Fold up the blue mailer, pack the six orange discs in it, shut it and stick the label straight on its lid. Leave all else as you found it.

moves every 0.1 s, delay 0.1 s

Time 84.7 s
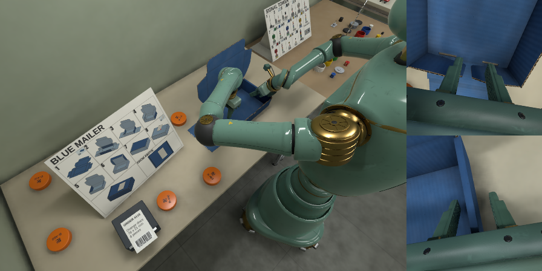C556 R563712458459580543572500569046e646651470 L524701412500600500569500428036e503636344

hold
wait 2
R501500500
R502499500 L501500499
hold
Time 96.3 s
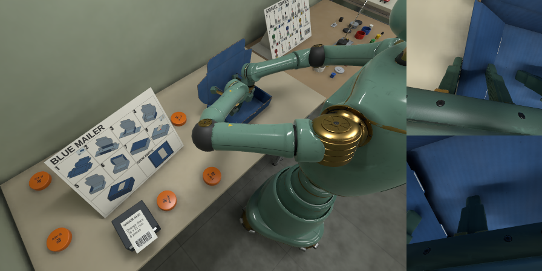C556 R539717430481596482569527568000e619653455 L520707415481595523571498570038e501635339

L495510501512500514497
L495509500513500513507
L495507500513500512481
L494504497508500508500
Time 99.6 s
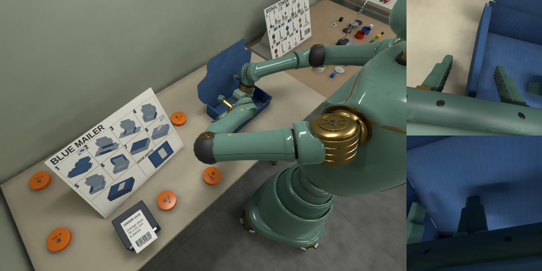C556 R539717431481596482569526568000e619653455 L516710413459581541571501570066e502641332

L499507501503500502460
L500503500501500501470
hold
hold
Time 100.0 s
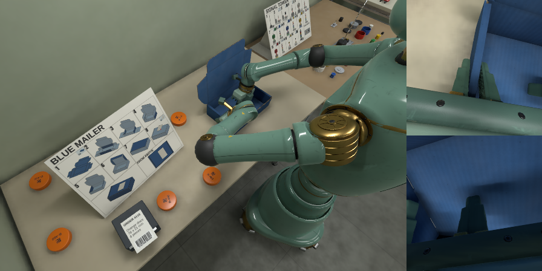C556 R539717431481596482569527568000e619653455 L516712414457578544571500570009e503643332

hold
hold
L500502500
L500501500
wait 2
L500506501
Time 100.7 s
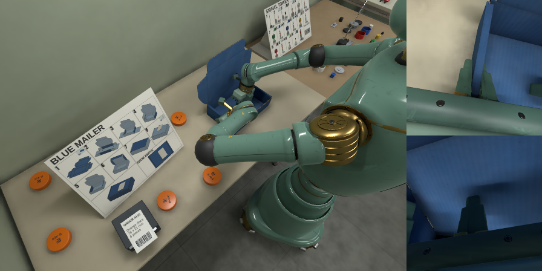C556 R539717430481596482569526568000e619653455 L516712413456578544571500570009e503643332

L500510501
L499514501
L499518501
L499521501
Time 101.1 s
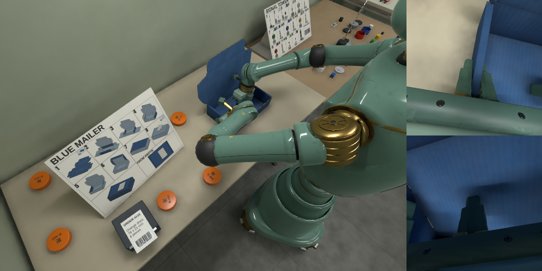C556 R539717430480596482568527568000e619653454 L516712413456578544571501570009e503644332

L499522501500500499509e503507504
L499522501
L499520502499500499514
L497515502
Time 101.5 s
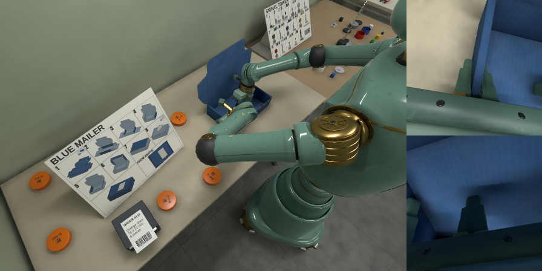C556 R539717430480596482569527568000e619653455 L516714413458580543571500570023e503644333

L496513502500500504500
L495513501499500507500
L494513500498499508500
L494513500497499508500
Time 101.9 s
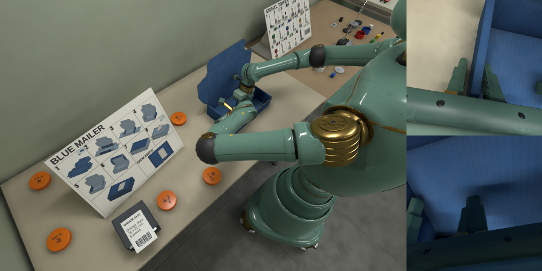C556 R539717430480596482569527568000e619653455 L516714413456581540572505569024e503644334

L494512501499499507516
L497507503505499502500
L500501504509499496527
L500494503506499495500
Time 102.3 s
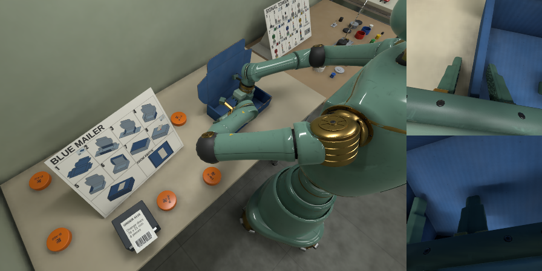C556 R539717430480596482569527568000e619653455 L516714413456581540572505569054e504644335

L500487501501499497500
L500488501e497491501
hold
L499500501500500500500
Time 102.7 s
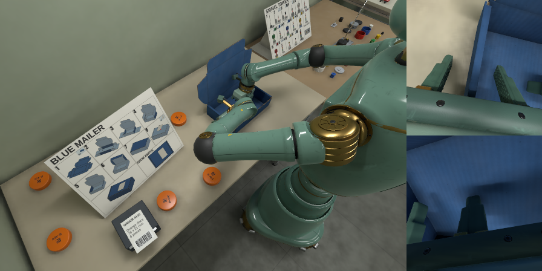C556 R539717430481596482569527568000e619653455 L517710413460582541572500570066e502641332

L499501500
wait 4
L499501500
hold
hold
hold
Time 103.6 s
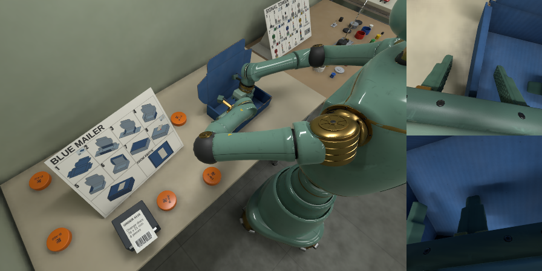C556 R539717430481596482569527568000e619653455 L516710413460582541572500570066e502641332

L500487500497500497500
L500473499495500495500
L499467499494500494500
R501505501 L497470497493500494500
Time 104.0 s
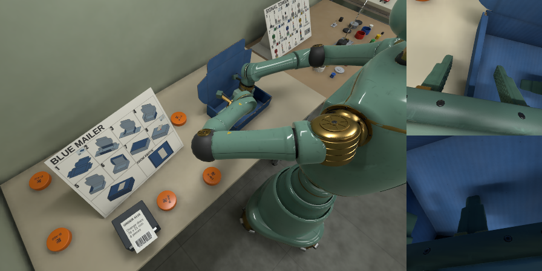C556 R539717430481596482569527568000e619653455 L516703413464585537572500570066e501637332

R503488503503499500500 L493475495494500494500
R505467507506498501500 L488480492495500495526
R507452509507497502500 L482485488497500497500
R511452512507497502540 L477492484497500498500
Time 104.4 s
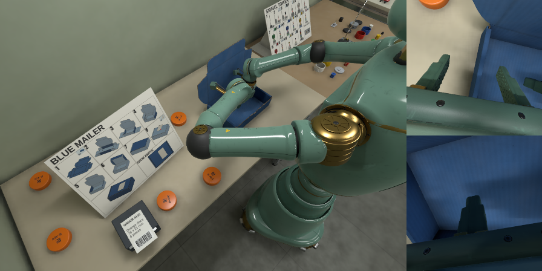C556 R540708432480597487567524570000e620650458 L512693410470590531572500570089e498629330

R517462518507497501540 L472497482498501498500
R523473525507497501540 L470499482
R531484532507497501540 L470501482499501499500e500493477
R538491537507497501540 L471502484
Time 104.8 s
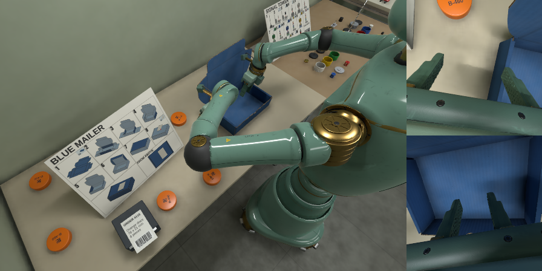C556 R550693443477597497563517576068e630640469 L499692402473592529573500569092e497625317

R539494539507497501540 L472502490499501499500
R538494540508497502530 L472504496498501499500
R537495540508497501500 L473505503
R537496540507497501500 L475506510499500499500
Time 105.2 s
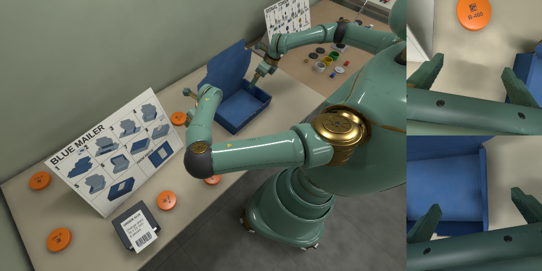C556 R563691457475597505559511580110e644638475 L488693399475593527574500568092e498624314

R537494540507497501500 L475508517499500499500
R538493540507497501500 L476510522499501499500
R539493539507497501500 L476510524
R537494536507498502500 L478509523499501500500
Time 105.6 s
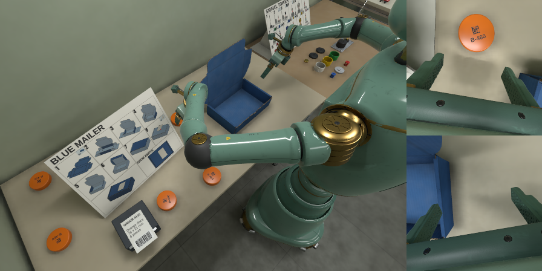C556 R581688477472595515555503583110e668634479 L476698408477594526574500567092e498627324

R523496522 L486505514
R508498508502500500500
R500499500 L499500500
hold
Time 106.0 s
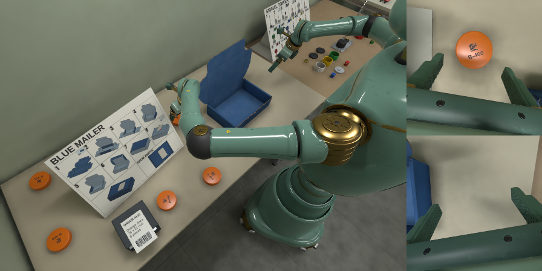C556 R587687482471594519554500584110e675633479 L472699412477594525575500567092e498628329

hold
hold
L501499500
L502499500
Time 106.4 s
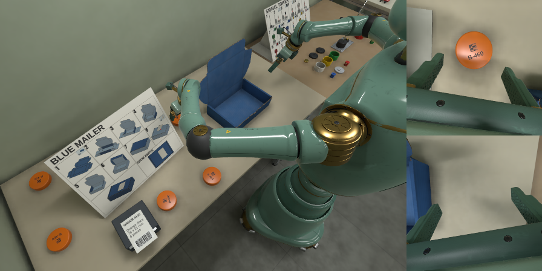C556 R587687482471594519554500584110e675633479 L473699412477594525575500567092e498628329

hold
hold
hold
L493517507
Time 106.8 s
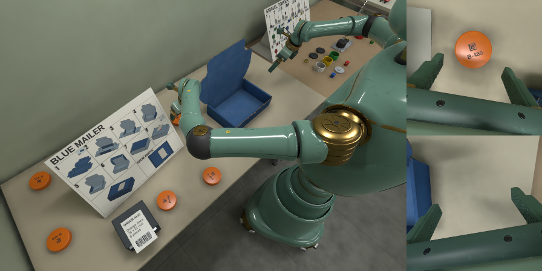C556 R587687482471594519554500584110e675633479 L473699412477594525575500567092e498628329

L487534513
L488540512
L492533508500500500469e508515519
L497520503
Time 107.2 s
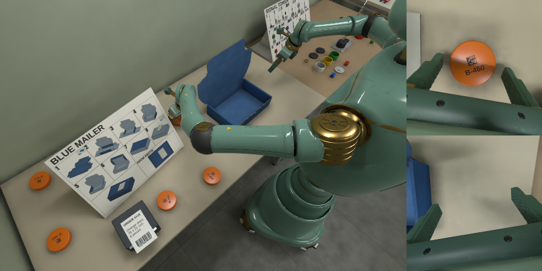C556 R587687482471594519554500584110e675633479 L468713417478594525575500567080e501636338

L499507500
hold
L501505498
R500500500 L501503498
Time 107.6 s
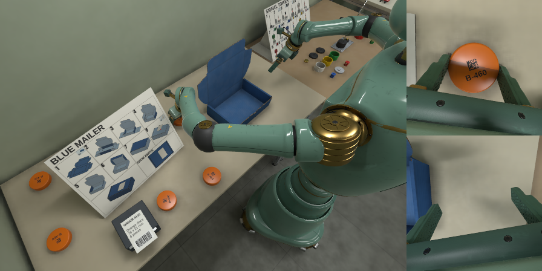C556 R587687482471594519554500584110e675633479 L468714417477594525575500567075e502636339

L501497498
L501477498
L500455499
L501442499500499500500
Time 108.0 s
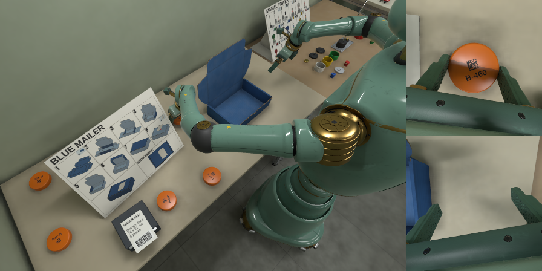C556 R587687482471594519554500584110e675633479 L468705417477594525575500567075e500632336

L501441499
L501442499
L500444500e496472495
L500443501e497471498
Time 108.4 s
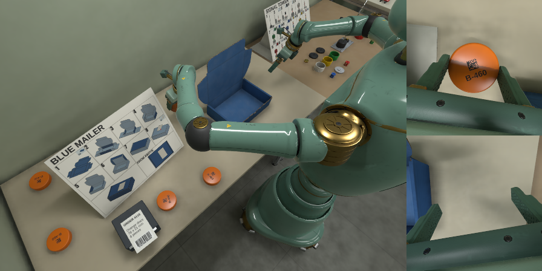C556 R587687482471594519554500584110e675633479 L469682417477594525574500567075e497621332

L500442501
L499443500500499500500
L498444499
L500445498
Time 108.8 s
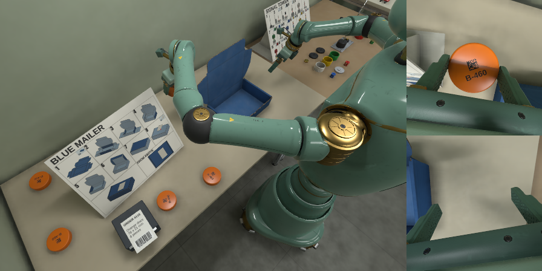C556 R587687482471594519554500584110e675633479 L468661417477594525574500568075e497613332

L504447500
L515457503
L526469506
L539483509500499500500
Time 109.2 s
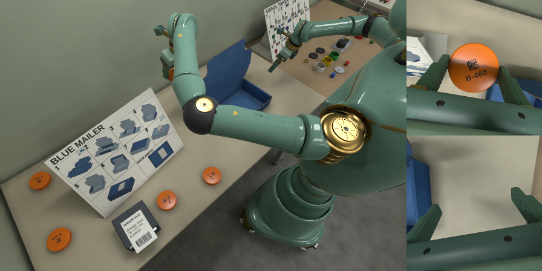C556 R587687482471594519554500584110e675633479 L472642417477594525573500568075e498603333

L549493512
L555498513
L556499513
L556499513e507485519
